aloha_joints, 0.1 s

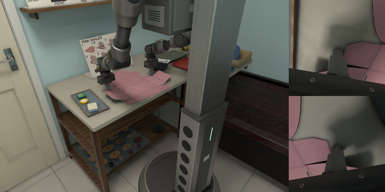R joints 26 -3 -7 46 -1 -72 6, 546 -201 12, 0 0 -100, 4 -100 0, 0. L joints 23 -2 -8 51 -4 -74 14, 532 193 12, 0 0 -100, 3 -100 0, 0. Torso joints 945. Base. Camera -576 684 676, 69 -50 -52, -60 -80 -3
[0.405, -0.044, -0.144, 0.884, -0.063, -1.288, 0.242, 0.00, 0.456, -0.052, -0.116, 0.799, -0.009, -1.258, 0.101, 0.00, 0.945, 0.000, 0.000, 0.000]

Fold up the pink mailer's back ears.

[0.416, -0.049, -0.149, 0.855, -0.058, -1.271, 0.244, 0.00, 0.467, -0.058, -0.121, 0.765, -0.006, -1.237, 0.104, 0.00, 0.945, 0.000, 0.000, 0.000]
